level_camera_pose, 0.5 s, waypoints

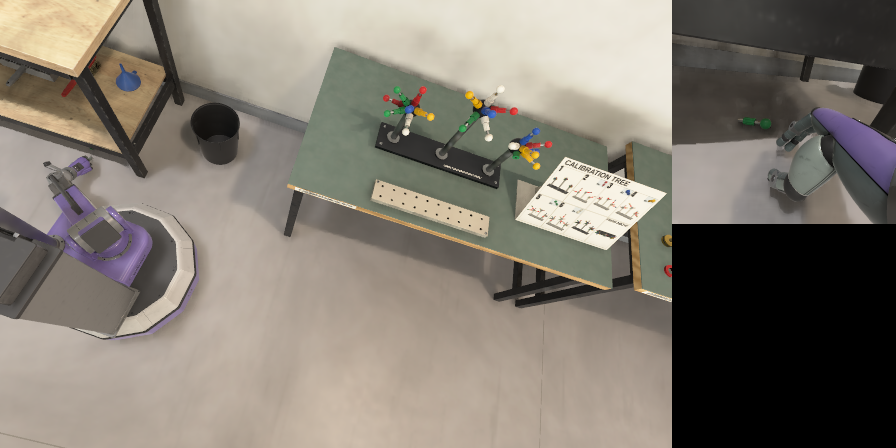R -938 1930 951, -26 85 46, 71 -16 69, 34, tips 15 23 122, 24 72 123, 7 73 123, -8 30 77, -18 32 68. Base. Camera 1960, 19 92 34, 98 -20 0
R266982488474585546571484569034t500500500i500500500m500500500r500500500l500500500 B500500500

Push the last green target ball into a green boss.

R272982497468583546567486573036t500498500i500502499m499499500r500501501l500501503
